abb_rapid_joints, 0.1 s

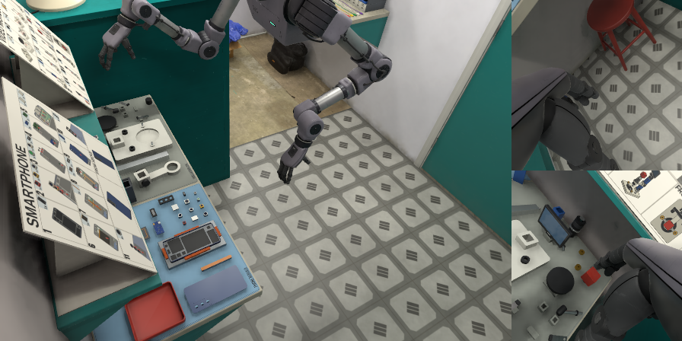R joints 22 8 113 16 -96 -12, 551 -285 1090, 6 -6 -100, 95 30 4, 96, tips 15 -12 123, 26 105 124, 5 106 125, -11 40 66, -27 37 60. L joints -57 7 126 0 -51 0, 82 305 826, -33 10 -94, -94 8 34, 96, tips 15 12 123, 26 -105 124, 5 -106 125, -16 -106 122, -40 -102 103. Torso joints 570. Base. Camera 728 1058 1857, -36 -58 -73, -88 48 5
T_ROB_R: MoveAbsJ [22.3,8.1,112.9,15.6,-95.8,-12.0], vmax, fine, tool0;
T_ROB_R: g_MoveTo 96.0;
T_ROB_R: Set_thumb [15.0,-12.3,123.0];
T_ROB_R: Set_index [25.9,105.4,124.4];
T_ROB_R: Set_middle [5.0,106.2,125.3];
T_ROB_R: Set_ring [-11.3,40.0,66.5];
T_ROB_R: Set_little [-27.0,37.3,59.6];
T_ROB_L: MoveAbsJ [-57.4,6.9,125.9,-0.4,-51.3,-0.1], vmax, fine, tool0;
T_ROB_L: g_MoveTo 96.0;
T_ROB_L: Set_thumb [15.0,12.0,123.1];
T_ROB_L: Set_index [25.9,-105.4,124.4];
T_ROB_L: Set_middle [5.0,-106.2,125.3];
T_ROB_L: Set_ring [-16.1,-106.4,121.7];
T_ROB_L: Set_little [-39.7,-102.0,103.2];
Set_torso [569.7];
Set_base [0.0,0.0,0.0];

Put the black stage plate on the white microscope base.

T_ROB_R: MoveAbsJ [23.2,5.3,103.3,14.9,-88.6,-17.2], vmax, fine, tool0;
T_ROB_R: Set_thumb [15.0,-11.9,123.1];
T_ROB_R: Set_ring [-11.2,40.0,66.4];
T_ROB_R: Set_little [-26.7,37.5,60.0];
T_ROB_L: MoveAbsJ [-57.4,7.0,126.0,-0.3,-51.3,-0.1], vmax, fine, tool0;
